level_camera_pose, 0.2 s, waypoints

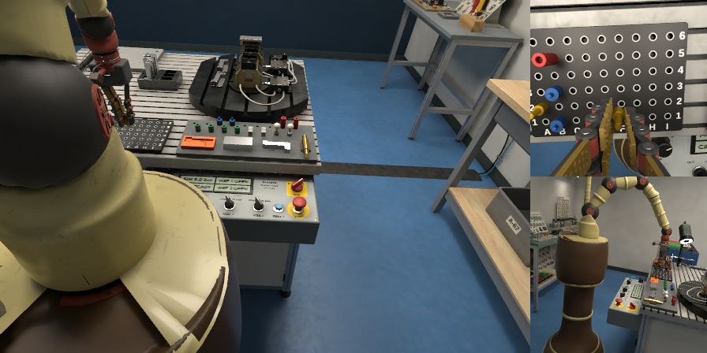R -404 519 814, 1 100 0, 100 -1 -2, 14. Base. Camera 1505, 3 67 74, 100 -4 0
R399630454501600500600499498014 B500500500

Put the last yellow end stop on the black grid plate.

R394638453500600500600500497000
